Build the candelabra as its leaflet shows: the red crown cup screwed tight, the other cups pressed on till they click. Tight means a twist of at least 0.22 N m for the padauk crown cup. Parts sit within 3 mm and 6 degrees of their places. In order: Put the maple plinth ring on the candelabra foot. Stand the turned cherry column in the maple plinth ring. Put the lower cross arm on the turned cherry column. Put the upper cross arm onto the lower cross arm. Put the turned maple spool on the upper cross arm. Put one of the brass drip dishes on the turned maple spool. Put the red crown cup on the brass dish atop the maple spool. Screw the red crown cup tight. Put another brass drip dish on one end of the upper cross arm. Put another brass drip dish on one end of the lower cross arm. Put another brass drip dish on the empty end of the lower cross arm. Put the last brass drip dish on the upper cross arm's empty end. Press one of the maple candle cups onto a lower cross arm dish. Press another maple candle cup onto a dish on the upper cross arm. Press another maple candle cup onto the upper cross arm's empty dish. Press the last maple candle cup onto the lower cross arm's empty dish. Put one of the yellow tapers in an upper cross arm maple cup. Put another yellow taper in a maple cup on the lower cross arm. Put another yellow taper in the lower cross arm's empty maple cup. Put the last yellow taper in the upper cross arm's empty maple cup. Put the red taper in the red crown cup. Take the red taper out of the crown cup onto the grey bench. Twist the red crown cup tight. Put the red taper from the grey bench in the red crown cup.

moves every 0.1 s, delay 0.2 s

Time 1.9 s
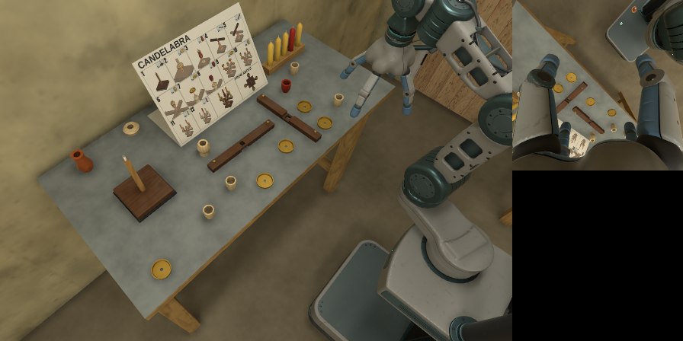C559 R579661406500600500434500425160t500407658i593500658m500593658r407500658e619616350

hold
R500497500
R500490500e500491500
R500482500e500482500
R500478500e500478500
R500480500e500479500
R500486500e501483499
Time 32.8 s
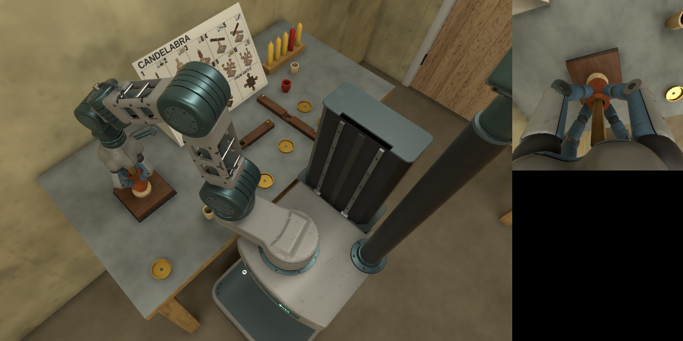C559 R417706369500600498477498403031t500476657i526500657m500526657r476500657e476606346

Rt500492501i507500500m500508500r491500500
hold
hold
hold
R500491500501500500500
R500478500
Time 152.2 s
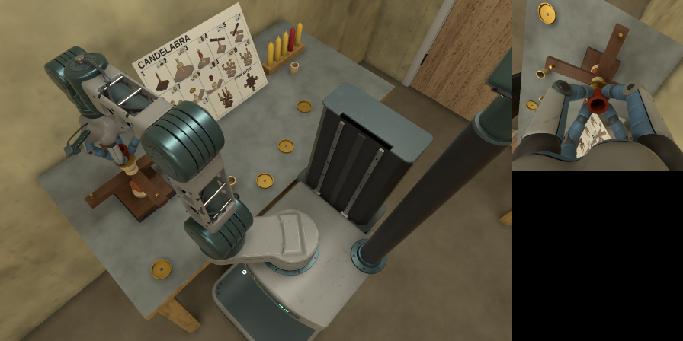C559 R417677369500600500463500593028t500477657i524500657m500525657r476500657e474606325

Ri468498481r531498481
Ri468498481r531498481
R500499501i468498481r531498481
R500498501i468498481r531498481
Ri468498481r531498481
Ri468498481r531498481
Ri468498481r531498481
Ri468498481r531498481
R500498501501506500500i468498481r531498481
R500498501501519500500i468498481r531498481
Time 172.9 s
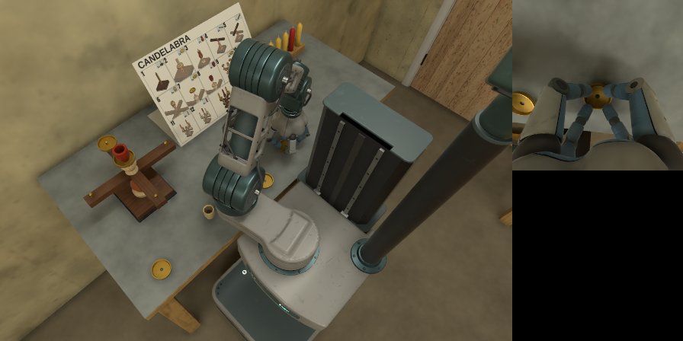C559 R528728413500600500598500517033t500474656i526500656m500526656r474500655e503611368

R476470485500490500500
R469466480500487500500
R463464475499484500500
R459464472499481500500
R457466469499479500500
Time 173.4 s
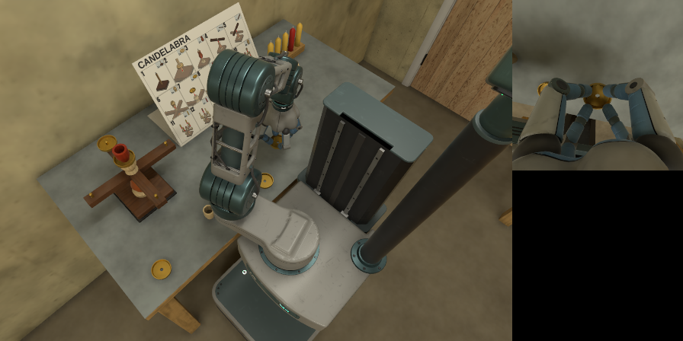C559 R517713406501600501594499534033t500474656i526500656m500526656r474500655e491606349

R457469467499479501500
R457472465499479501500
R457474464499478500500
R455476462499477500500
R455479461499478500500
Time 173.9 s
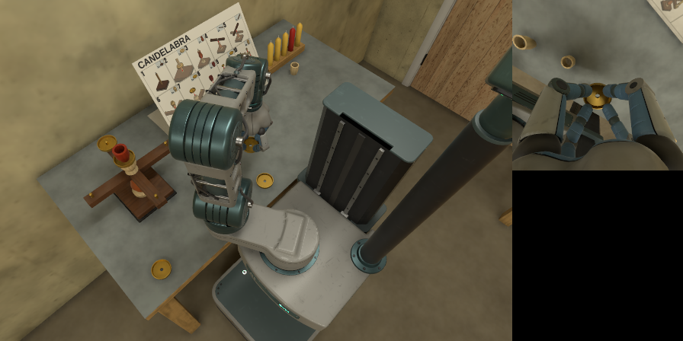C559 R494696389500600501574499567033t500474656i526500656m500526656r474500655e482606319

R455481461499478501500
R454482461499478501500
R453483462499478500500
R451485463499479500500
R450487464499480501500
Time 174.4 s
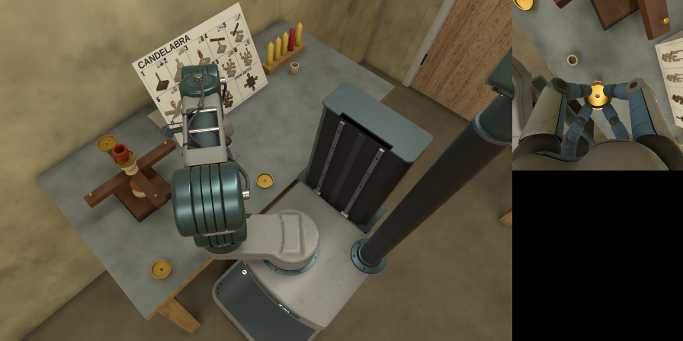C559 R470685368500600501542499591033t500474656i526500656m500526656r474500655e489608298

R448489466499481501500
R446491470499482501500
R444493473499482501500
R441495478499483501500
R439498483500484501500
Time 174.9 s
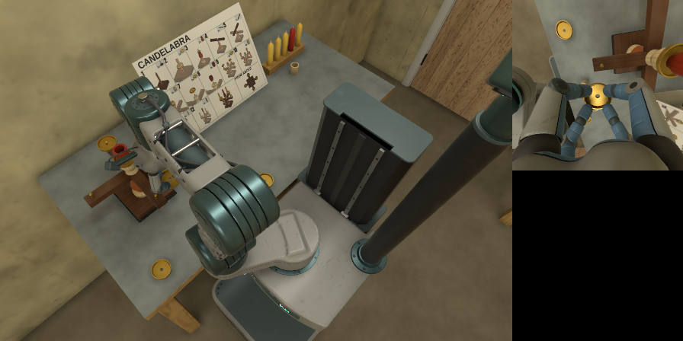C559 R443679350501600500508500600033t500474656i526500656m500526656r474500655e493606300

R437504491500486501500
R438509497500487501500
R442514504499488501500
R449517509499490501500
R461518511500493502500
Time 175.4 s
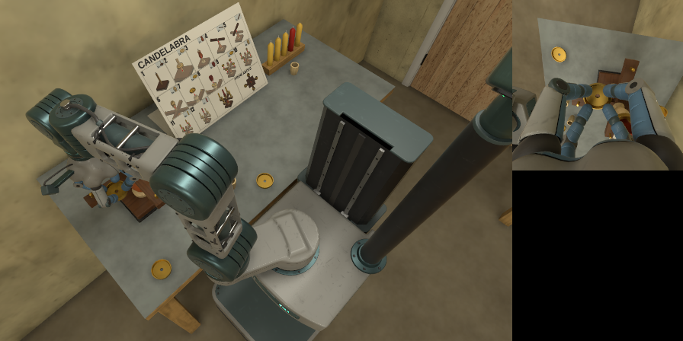C559 R412680344501600500481500598032t500474656i526500656m500526656r474500655e472606313

R472516511500495502500
R485509506
R494504503500499501500
hold
hold
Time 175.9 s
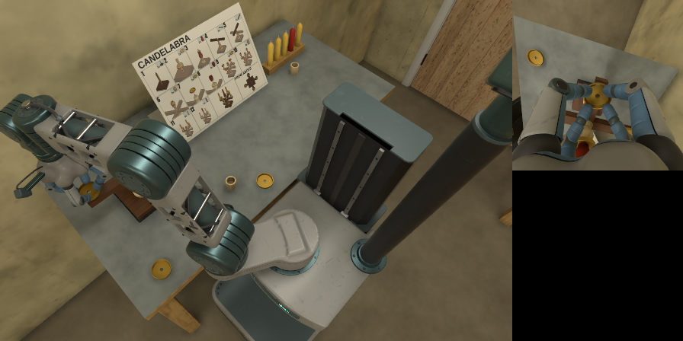C559 R396687348501600500471500596032t500474656i526500656m500526656r474500655e461610319

R500504501
R500508501
R500509501
R500508501
R501506500
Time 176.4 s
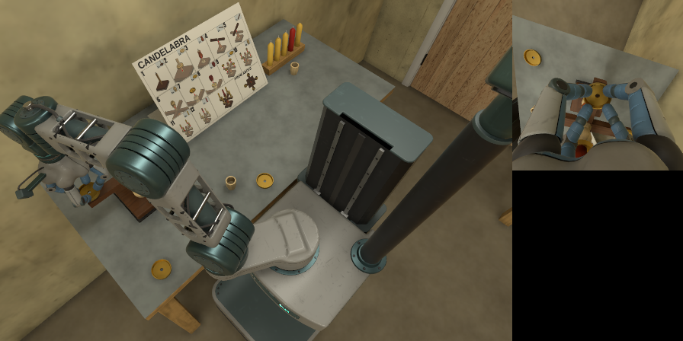C559 R396689348500600500471500596032t500474656i526500656m500526656r474500655e461610320

Ri491500496
hold
R500499500
R500500500
R500504500
R500509500m500490496
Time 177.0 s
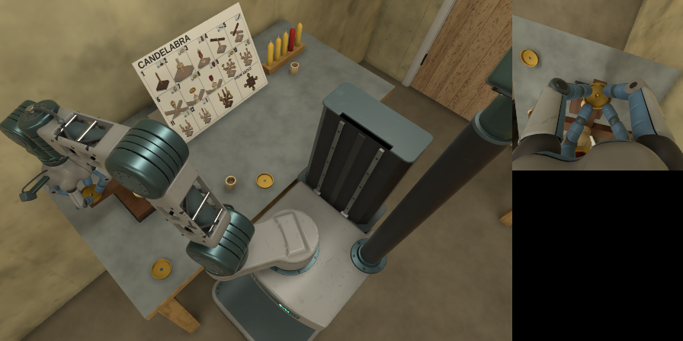C559 R396691348500600500471500596032t500474656i526500656m500525656r474500655e460610320

R500507500t500502499i495500498m500495498r505500499
Rt500497501i502500500m500502500r498500501
Rt500493501i507500501m500507501r493500502
Rt500492502i508500502m500509502r492500502
Rt500493502
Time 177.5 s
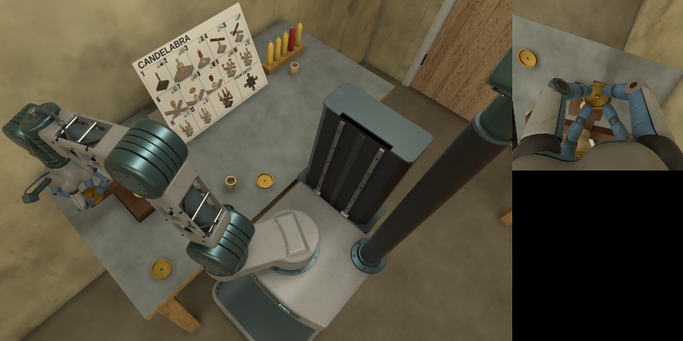C559 R396694348500600500471500596033t500473656i526500656m500526656r474500656e460611320

Rt500497501m500503501r497500501
Rt500499500
R501498500t500501500
R501489499
R503479498
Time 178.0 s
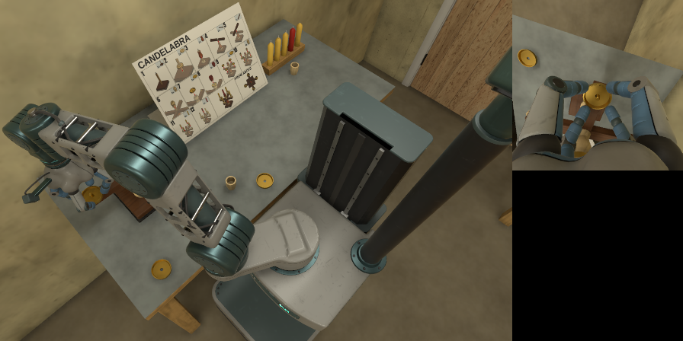C559 R396694348500600500471500596048t500466658i533500657m500533657r466500658e460611320

R513473492
R524472484500499500500t500495500i505500500m500505500r495500500
R534475477500498500500
R539480474
R535486476500499499500
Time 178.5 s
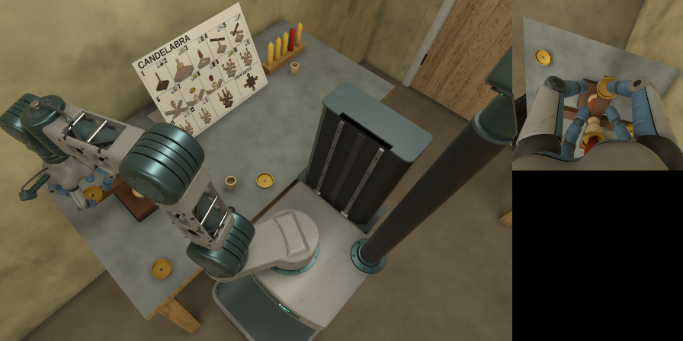C559 R405681342499600500470500595054t500463658i537500658m500537658r463500658e471607313

R527492481500499499500
R515497489
hold
hold
hold
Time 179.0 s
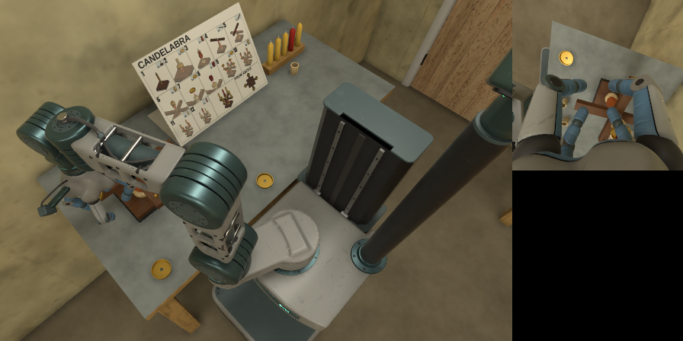C559 R417677334499600500469499595057t500462658i538500658m500538658r462500658e484605305

B498500500
B490500500
B480500499
B470500496
B461500494
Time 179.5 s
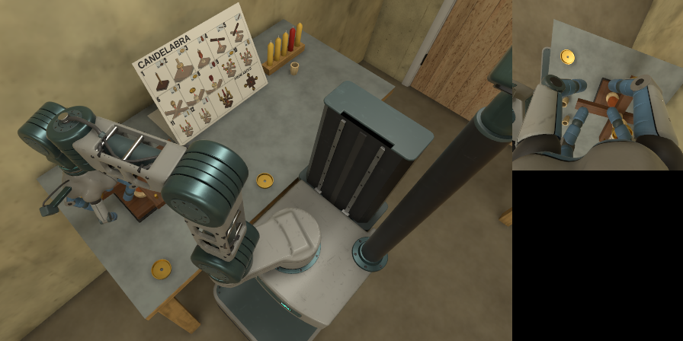C559 R420677336500600500468500595057t500462658i538500658m500538658r462500658e487605308

B452501494
B446501495
B441501497
B437501498
B434501498
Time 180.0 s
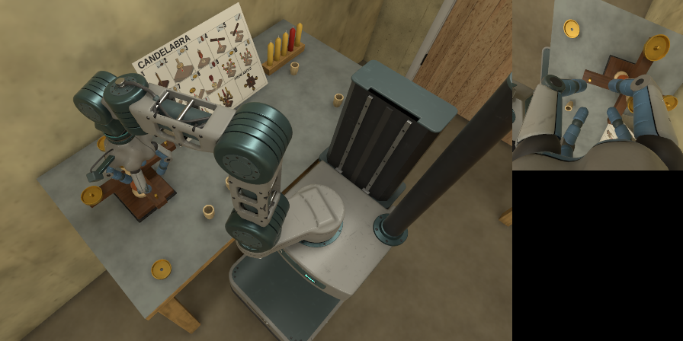C559 R439677357500600500469500595057t500462658i538500658m500538658r462500658e505605328

B434501499
B436501499
B439501500
B444501501
B451500501
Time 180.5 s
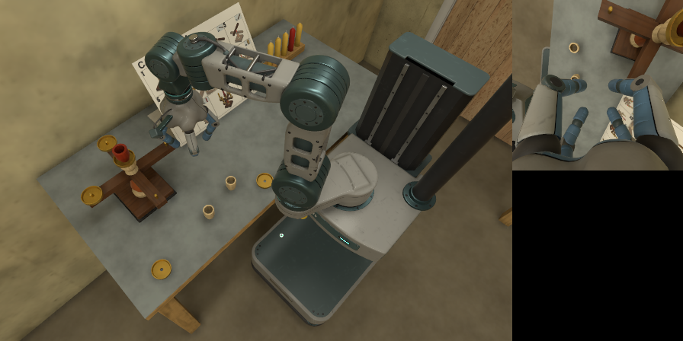C559 R465677383500600500470500595057t500462658i538500658m500538658r462500658e531605354

B459500501
B467500500
B477500500
B487500500
hold
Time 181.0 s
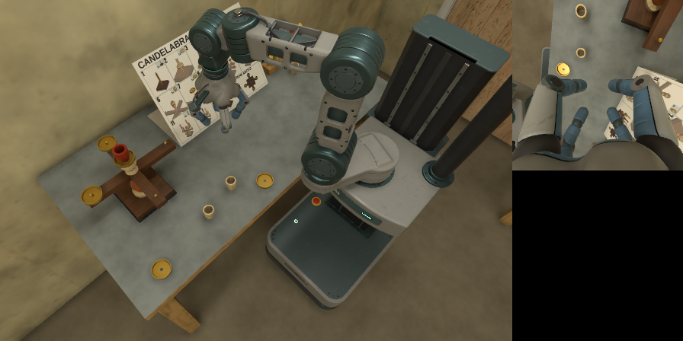C559 R480677399500600500470500595058t500462658i538500658m500538658r462500658e546605369

hold
hold
hold
R509512494
R518526487
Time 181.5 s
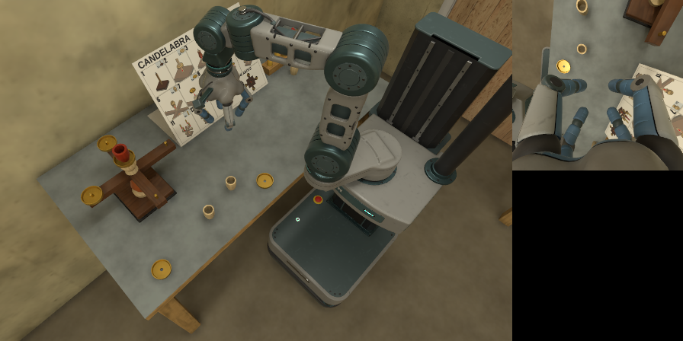C559 R481677399500600500470500595058t500462658i538500658m500538658r462500658e547605370

R527539480500499500500
R533547477
R535552476500498500500
R534552476
R529547479500499500500e504500485
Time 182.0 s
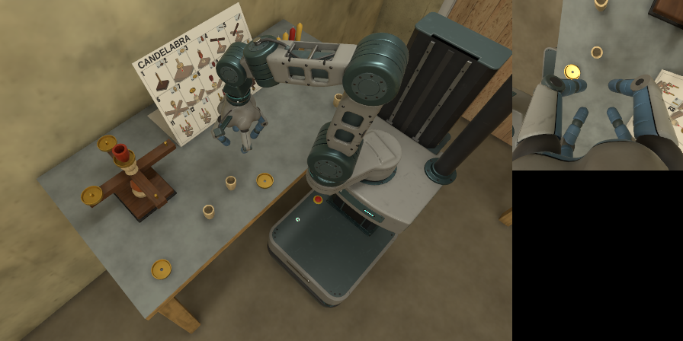C559 R495698389500600500468500595058t500462658i538500658m500538658r462500658e556605362

R525540483500499500500e497499485
R522535484e495499490
R519530487500499500500e495500495
R511518493e497501497
Re500500498
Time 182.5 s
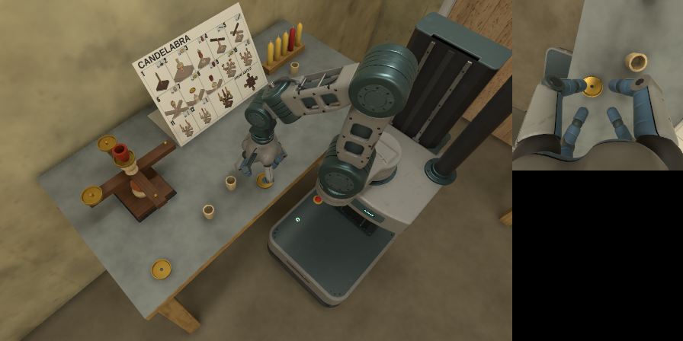C559 R508720380500600500466500594058t500462658i538500658m500538658r462500658e555605357

hold
hold
R500500500
hold
hold
R500501501
